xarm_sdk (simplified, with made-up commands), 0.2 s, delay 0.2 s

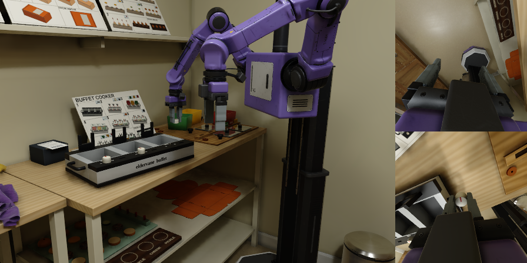R 421 -327 144, 0 -1 -100, -94 -34 1, 29. L 441 340 270, 0 0 -100, 0 -100 0, 94. Base. Camera 739 1235 472, -26 -94 -24, -96 26 1
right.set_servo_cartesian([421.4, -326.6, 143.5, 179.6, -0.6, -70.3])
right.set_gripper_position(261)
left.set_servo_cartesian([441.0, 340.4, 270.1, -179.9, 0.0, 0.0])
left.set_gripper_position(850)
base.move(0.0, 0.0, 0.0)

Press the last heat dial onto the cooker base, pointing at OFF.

right.set_servo_cartesian([464.4, -198.7, 143.9, 180.2, 0.0, -62.5])
right.set_gripper_position(0)
left.set_servo_cartesian([441.0, 340.1, 270.2, -180.0, 0.0, 0.0])
base.move(0.4, 0.0, 0.0)
